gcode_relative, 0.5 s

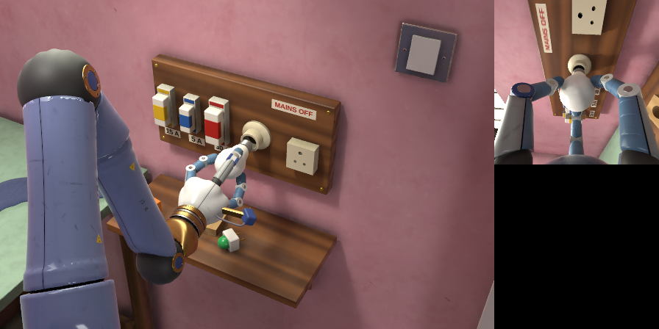R 576 79 1011, 100 2 6, 4 47 -88, 48, tips 0 -30 146, 28 16 147, -29 16 146. Camera -210 -335 1672, 72 35 -60, 43 -90 0

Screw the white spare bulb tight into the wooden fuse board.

G91 G1 X8.5 Y-0.1 Z0.2 A0.1 B-0.3 C-0.8 S33.7
